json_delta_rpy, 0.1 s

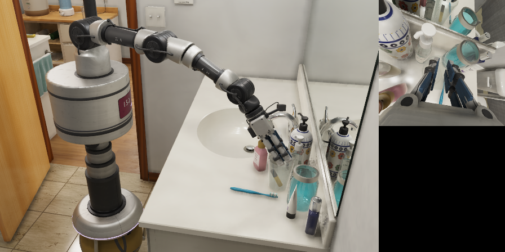R 810 -297 994, 60 -23 -77, -8 -97 23, 21. Camera 705 -1332 1660, -17 86 -48, 98 20 0

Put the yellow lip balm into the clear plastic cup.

{"arm": {"position": {"x": -0.7, "y": 0.4, "z": 15.7}}}
